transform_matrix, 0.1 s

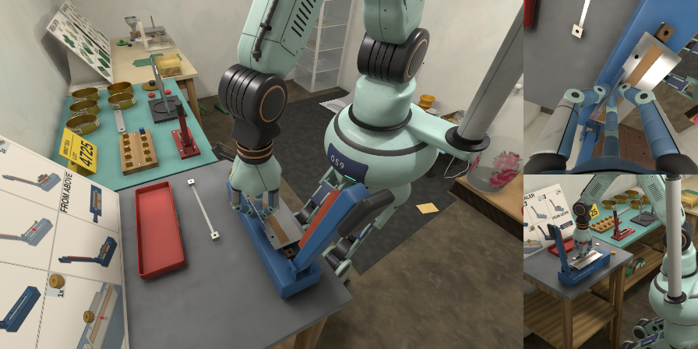R 402 58 91, 0 -1 -100, -98 19 0, 0, tips 0 -8 146, 5 4 145, -4 4 146. Base. Camera 586 342 498, -42 -61 -67, -81 58 -2
matrix: -0.187 -0.982 0.003 0.402 -0.982 0.187 -0.006 0.058 0.005 -0.004 -1.000 0.091; gripper: 0.000; thumb: 0.000 -0.008 0.146; index: 0.005 0.004 0.145; middle: -0.004 0.004 0.146
base: 0.000 0.000 0.000

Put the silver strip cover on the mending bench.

matrix: -0.187 -0.982 0.002 0.403 -0.982 0.187 -0.006 0.059 0.005 -0.003 -1.000 0.097; gripper: 0.040; thumb: 0.000 0.021 0.125; index: -0.027 -0.016 0.113; middle: 0.029 -0.017 0.111
